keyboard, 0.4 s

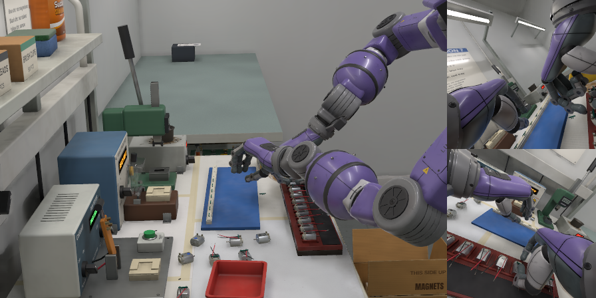R 145 534 1494, -5 99 -12, -99 -3 15, 3, tips 18 32 106, 19 57 108, 7 43 68, -10 41 60. L 40 486 1458, -45 73 51, 44 68 -59, 10, tips 15 -34 124, 21 -59 126, 4 -59 125, -12 -60 122. Base. Camera 570, -1 28 96, 100 3 0

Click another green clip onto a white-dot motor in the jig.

R> a10 r2 q1 x2 thumb 0 2 0 index 0 2 0 middle 0 0 4 ring 0 -1 5
